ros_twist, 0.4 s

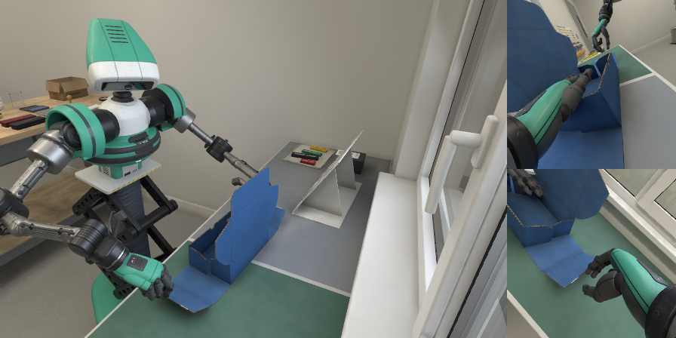R 531 -378 79, 1 14 -99, 92 40 6, 20, tips 15 29 125, 24 64 126, 7 65 126, -10 41 66, -21 39 60. L 551 -4 12, -6 -50 -86, -31 83 -46, 29, tips 57 -103 74, 26 -141 100, 4 -154 102, -17 -145 97, -40 -124 84. Base. Camera 1005 -782 710, -42 80 -44, 88 48 3

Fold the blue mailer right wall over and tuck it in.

right_twist: {linear: {x: -0.006, y: -0.002, z: -0.134}, angular: {x: 0.03, y: 0.01, z: -0.41}}
right_gripper: {position: 0.020}
right_thumb: {thumb_x: 0.000, thumb_y: 0.000, thumb_z: 0.000}
right_index: {index_x: 0.000, index_y: 0.000, index_z: 0.000}
right_middle: {middle_x: 0.000, middle_y: 0.000, middle_z: 0.000}
right_ring: {ring_x: 0.000, ring_y: 0.000, ring_z: 0.000}
right_little: {little_x: 0.000, little_y: 0.000, little_z: 0.000}
left_twist: {linear: {x: 0.000, y: 0.000, z: 0.000}, angular: {x: 0.00, y: 0.00, z: 0.00}}
left_gripper: {position: 0.028}
left_thumb: {thumb_x: -0.008, thumb_y: -0.005, thumb_z: 0.000}
left_index: {index_x: 0.000, index_y: 0.000, index_z: 0.000}
left_middle: {middle_x: 0.000, middle_y: 0.000, middle_z: 0.000}
left_ring: {ring_x: 0.000, ring_y: 0.000, ring_z: 0.000}
left_little: {little_x: -0.003, little_y: 0.002, little_z: 0.002}
cmd_vel: {linear: {x: 0.000, y: 0.000}, angular: {z: 0.000}}
